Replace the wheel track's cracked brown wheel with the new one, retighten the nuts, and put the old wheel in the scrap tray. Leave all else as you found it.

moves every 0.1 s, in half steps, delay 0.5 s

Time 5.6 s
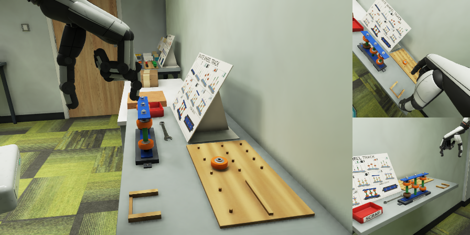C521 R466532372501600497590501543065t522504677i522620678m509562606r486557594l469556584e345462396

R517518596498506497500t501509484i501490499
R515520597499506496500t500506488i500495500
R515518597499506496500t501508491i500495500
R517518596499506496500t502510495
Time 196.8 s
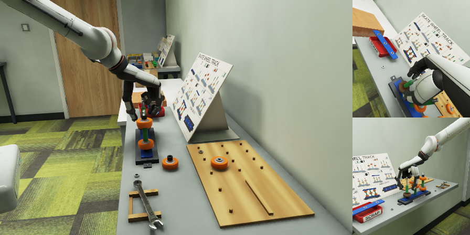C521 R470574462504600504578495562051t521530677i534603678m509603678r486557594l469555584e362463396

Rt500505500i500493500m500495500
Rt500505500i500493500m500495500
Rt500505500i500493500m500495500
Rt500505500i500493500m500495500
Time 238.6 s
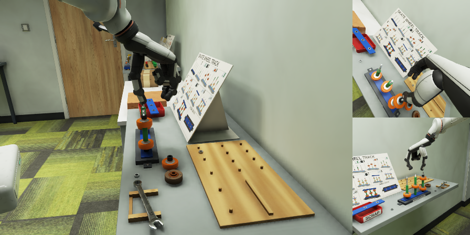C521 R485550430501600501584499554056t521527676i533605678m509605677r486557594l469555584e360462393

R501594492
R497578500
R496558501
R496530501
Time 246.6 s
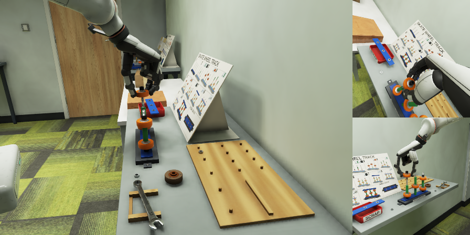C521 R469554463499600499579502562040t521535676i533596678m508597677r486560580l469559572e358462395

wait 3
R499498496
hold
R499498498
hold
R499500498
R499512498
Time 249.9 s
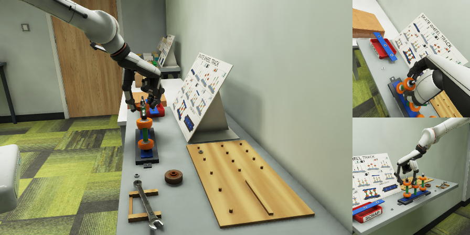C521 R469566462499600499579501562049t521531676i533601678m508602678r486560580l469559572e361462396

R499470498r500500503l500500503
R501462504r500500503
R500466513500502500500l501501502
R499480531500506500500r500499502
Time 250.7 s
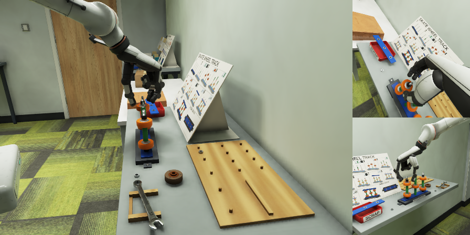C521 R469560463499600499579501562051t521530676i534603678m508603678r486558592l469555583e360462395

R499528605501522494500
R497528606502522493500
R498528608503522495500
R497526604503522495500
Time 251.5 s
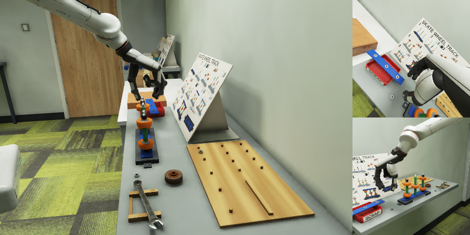C521 R469567499502600500592499539051t521530676i534603678m508603678r486557594l470555585e371466410

R497534525
R498532507
hold
R500500497502500499500
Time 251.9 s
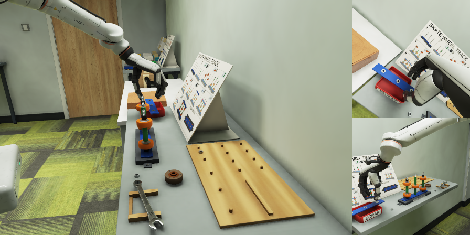C521 R469573521503600500597497524051t521530676i534603678m508603678r486557594l470555585e379474427

hold
hold
hold
R503514500500498500500
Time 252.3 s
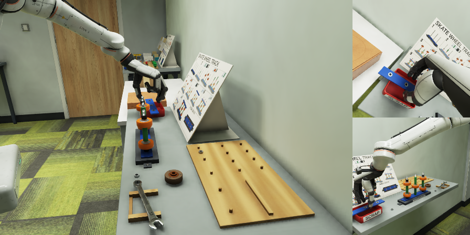C521 R469580527505600500598495520051t521530676i534603678m508603678r486557594l470555585e381479435

R508528504t500507499i500496499m500497499r500500498l500500499
R508530501t500502500i500498500m500498500r500500499l501500500
R503518498t500504500i500498500
R499508496t501513498i499494499m500494499r500501497l500501497
R498502497t500500501i500499500m501500500r500500501l500501500
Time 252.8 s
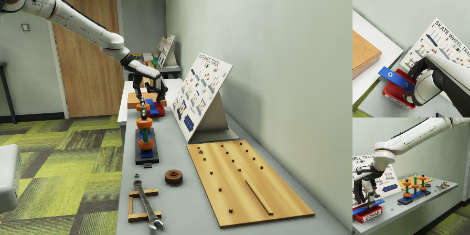C521 R469580527505600501598495520051t521530676i534603678m508603678r486557594l470555585e381478435

Rt500506499i500497500m500497500r500500499l500500499
Rt499493501i501502501m500501501r500500502l500499502
Rt500500501i500499501m500499501
Rt500501501i500496500m500496500
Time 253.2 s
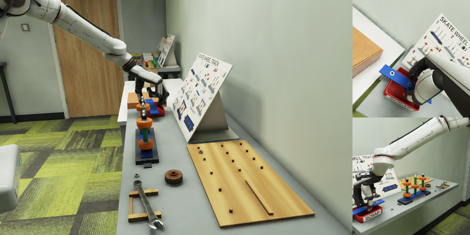C521 R470586528505600501598495521044t522535676i533600678m508601678r486557593l470555584e383481437

Rt500505500i500494500m500495500
Rt500506500i500494500m500495500
Rt500501500i500499500m501500500
Rt500508498i499496499m500497499r500500498l501501498
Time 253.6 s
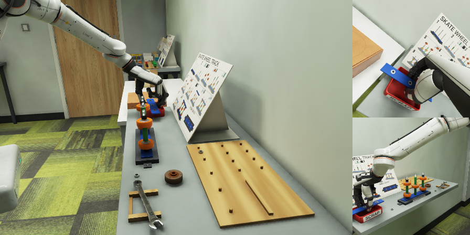C521 R470586528505600501598495521039t521537676i534598678m509598678r486557593l469555584e383481437

Rt501516495i499493497m500494497r500500496l501501496
Rt502520494i499490497m499491497r500500496
Rr500500496l501501496
Rt502519495i499489498m499490497r500500496l501501496
Rr500501496
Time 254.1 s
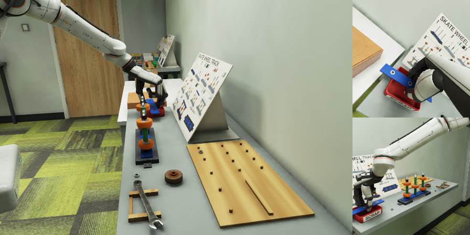C521 R470586528505600501598495521033t522540677i534594679m509595678r486557594l469555585e383481437

Rr500501496l500501497
hold
Ri498490497m500491497r499501496l500501497
R499490498
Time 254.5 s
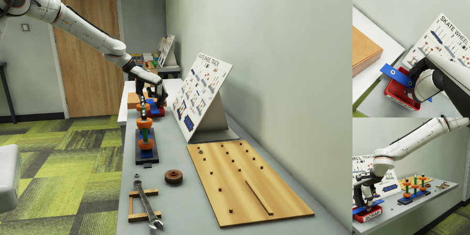C521 R470586528505600501598495521031t522542676i534594678m509594678r486557589l470556580e383481437

R499480498r499501497l500501497
R500472497
R500470497r500502498
R500456497
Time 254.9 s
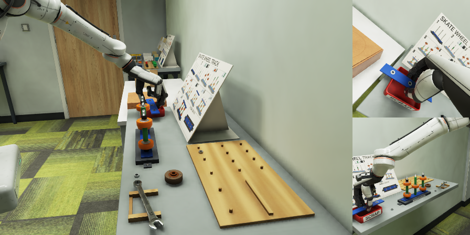C521 R470586528505600501598495521030t522542676i534593678m509594678r486558584l470558576e383481437

R499438498
R499420496
R500410487
R501410469
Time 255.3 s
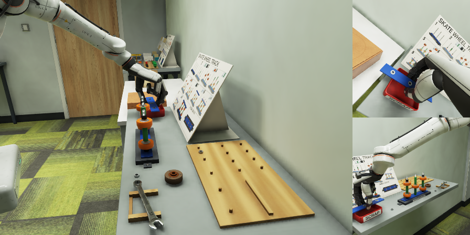C521 R470583528505600501598495521030t522542676i533593678m509594678r486559580l469559573e382480436

R502422450
R501444430
R502462418500502500500
R503478409
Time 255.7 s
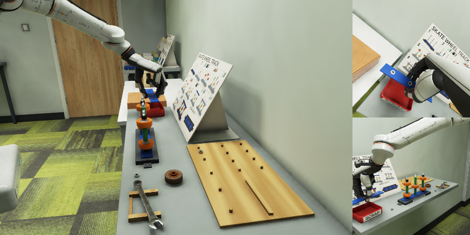C521 R470568527505600501598494521030t522542676i533593678m509594678r486560580l469559572e379476431

R501488408498502501500
R500492406498504501500
R500492403
R502490405498502501500
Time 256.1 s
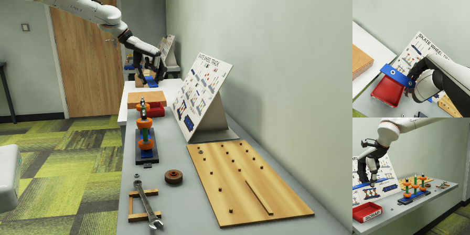C521 R470555518506600501598494521030t522542676i533593678m509594678r486560580l469559572e376471423

R502490405498502501500
R502490405498504501500
R502492405
R503492406
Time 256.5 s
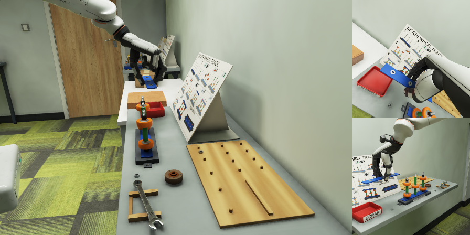C521 R471552498506600501598494519030t522542676i533593678m509594678r486560580l469559572e369465410

R502492405498502501500
R501490408500504500500
R501492410
R501498423
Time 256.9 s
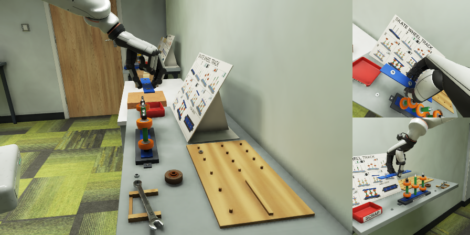C521 R472550477505600501598494517030t522542676i533593678m509594678r486560580l469559572e361463399

R500506439497502500500
R501520466
R500528487
R498520497
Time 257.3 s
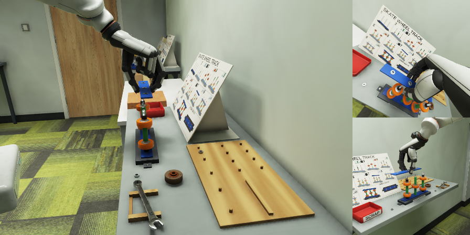C521 R472548454505600502599494516030t522542676i533593678m509594678r486560580l469559572e350462391

R499504498
hold
R500498500
hold
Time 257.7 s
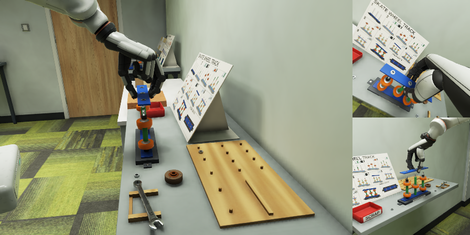C521 R473551443506600501599494515030t522542676i533593678m509594678r486560580l469559572e348462390

hold
hold
R497502500500502500500
R496506501
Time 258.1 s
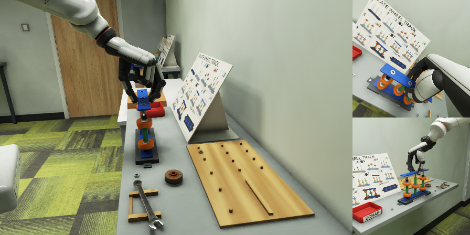C521 R473553443506600501599494515030t522542676i533593678m509594678r486560580l469559572e348462390

R496508501
R497506500
R499504498
R499504498
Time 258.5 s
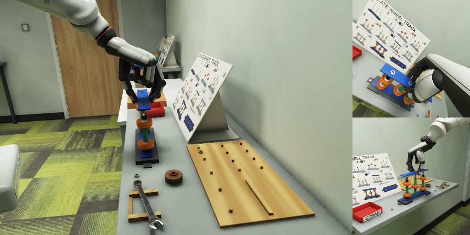C521 R473553443506600501599494515030t522542676i533593678m509594678r486560580l469559572e348462390

R499504498
R499502498
R499502498
R499504498
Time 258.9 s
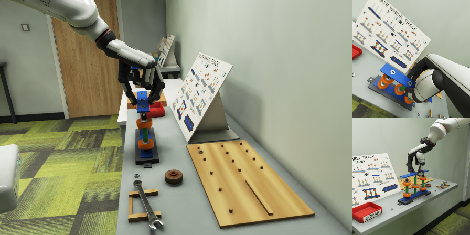C521 R472555443506600501599494514030t522542676i533593678m509594678r486560580l469559572e348462390

hold
hold
hold
R499502498
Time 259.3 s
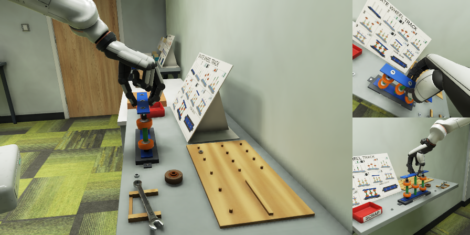C521 R472556443506600501599494514030t522542676i533593678m509594678r486560580l469559572e348462390

R499506498
R499510498
R499510498
R499508498
R499506498
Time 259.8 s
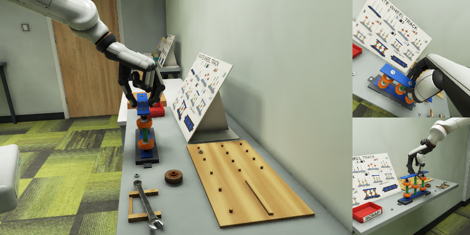C521 R472557443505600501599494514030t522542676i533593678m509594678r486560580l469559572e349462390

R499504498
hold
hold
hold
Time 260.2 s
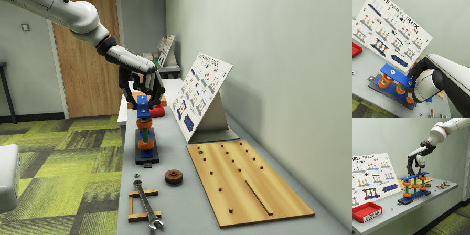C521 R472559443505600501599495514030t522542676i533593678m509594678r486560580l469559572e349462390

Rt501510498i500495499m500495499
Rt500499500i500499500m500499500
Ri500501500m500501500
Rt500499500i500502500m500502500
Rt500499500i500502500m500502500
Rt500498500i500503500m500503500
Rt500494500i500504500m500504500r500500504l501498504
Rt500495500m500502500r500498505l500498504
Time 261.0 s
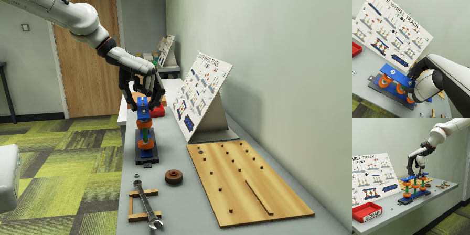C521 R472560443506600501599494514034t522540677i534595679m509595678r486560580l469559572e350462391

Ri500501500r500496506l501496505
Rr500498507l501498506
R500498500r500499506l501499505
R500496500r500501505l500501504
R500490500r500500503l501500503
R499478498r500500503
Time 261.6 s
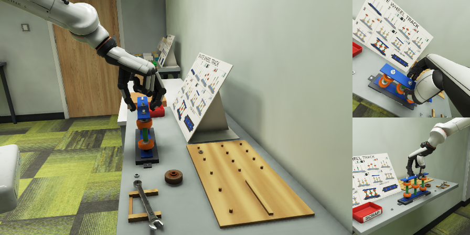C521 R472560443505600501599494514043t521535677i534599679m509599678r486559583l469557576e349462391

R499468498l500500502
R500466500
R500474500
R499488498
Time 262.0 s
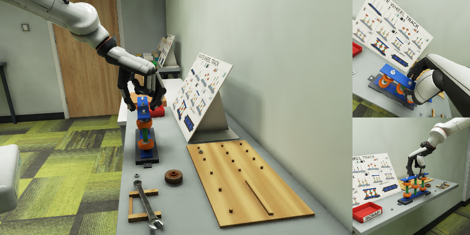C521 R472560443505600501599495514044t521534677i534599679m509599678r486557591l470555582e350462391

hold
hold
hold
Rt500495501i499507501m499495497
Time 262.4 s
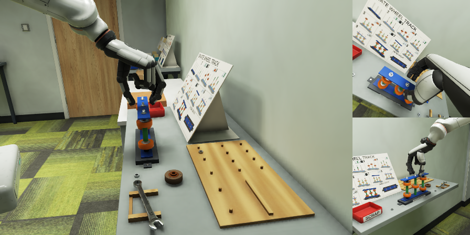C521 R472554443506600501599494514044t521534677i534599679m509599678r486557594l470555585e348462390

Rt499480503i496523503m498476480
Rt500466502i493536501m498467457
Rt501463499i492533498m500474445
Rt501471496i492524495m501489454
Ri497512496m501497475
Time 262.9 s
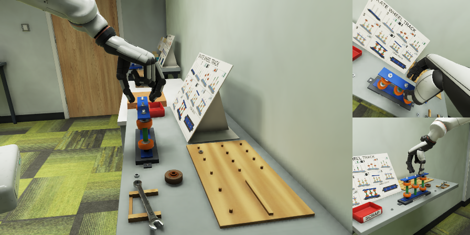C521 R472553443505600501599494514044t521534677i534600679m509599678r486557594l469555585e347462389

Ri498505498m501499489
Ri499503499
hold
hold
